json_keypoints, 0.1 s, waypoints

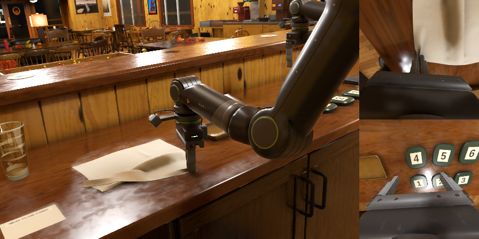R 677 -371 174, 0 0 -100, 0 -100 0, 110. L 508 323 14, 0 0 -100, 92 -40 0, 2. Camera -162 820 422, 78 -55 -31, -59 -80 -7
{"right": {"points": [677.2, -371.2, 293.7, 677.1, -306.3, 173.7, 677.0, -436.3, 173.7]}, "left": {"points": [507.7, 322.6, 133.5, 518.5, 318.4, 13.5, 498.1, 327.4, 13.5]}}

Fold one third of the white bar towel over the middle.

{"right": {"points": [677.2, -370.3, 294.1, 677.1, -305.4, 174.0, 677.0, -435.4, 174.1]}, "left": {"points": [507.2, 322.6, 148.5, 518.7, 318.3, 28.6, 498.2, 327.3, 28.4]}}
